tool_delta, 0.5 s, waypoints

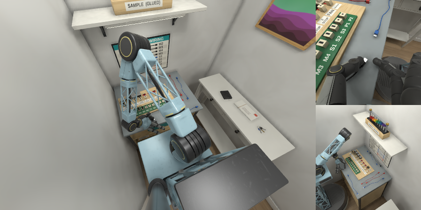R -37 869 392, 57 70 42, 59 0 -80, 25, tips 0 -25 176, 30 122 159, 0 23 178, -30 125 157. Base. Camera 900, 0 84 54, 100 0 0

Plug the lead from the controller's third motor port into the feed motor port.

R497503499500499500501t500499500i500504496m500500500r500499500 B500500500
